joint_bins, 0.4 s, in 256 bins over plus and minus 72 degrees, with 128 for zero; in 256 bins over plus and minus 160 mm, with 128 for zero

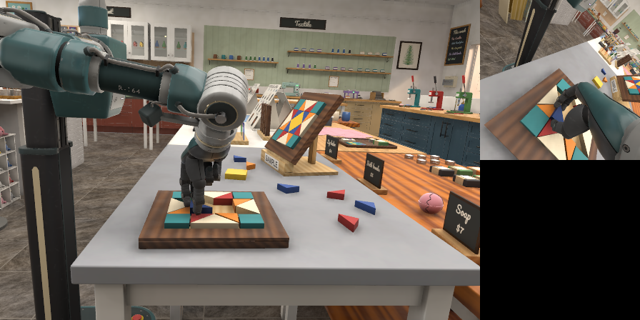R joints 82 89 -92 89 125 -92 -108, 357 -433 45, 0 0 -100, -28 96 0, 25, tips 15 26 124, 24 64 126, 6 66 126, -10 42 56, -22 42 51. Torso joints 656. Base. Camera 387 -1028 261, 8 97 -22, 100 -7 5

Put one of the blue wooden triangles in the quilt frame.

128 128 128 128 128 128 128 81 127 122 129 128 132 129 128 133 129 128 128 128 128 128 128 128 128 128 128
